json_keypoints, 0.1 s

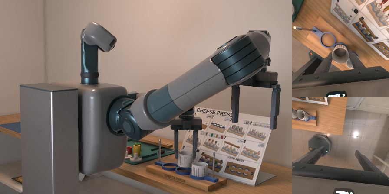R 352 -482 330, 0 0 -100, 0 -100 0, 128. L 511 -64 98, 0 0 -100, 74 -67 0, 64. Base. Camera -814 -1181 592, 69 71 -14, 72 -70 1
{"right": {"points": [352.1, -482.3, 450.2, 351.9, -408.1, 330.3, 351.9, -556.1, 330.1]}, "left": {"points": [511.0, -64.2, 218.3, 542.1, -92.4, 98.2, 479.7, -36.2, 98.3]}, "base": [0.0, 0.0, 0.000]}

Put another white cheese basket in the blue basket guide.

{"right": {"points": [352.0, -482.4, 450.1, 351.9, -408.3, 330.2, 351.9, -556.3, 330.0]}, "left": {"points": [510.4, -64.1, 215.2, 538.7, -89.9, 95.2, 482.1, -39.0, 95.1]}, "base": [-0.1, -0.1, 0.000]}
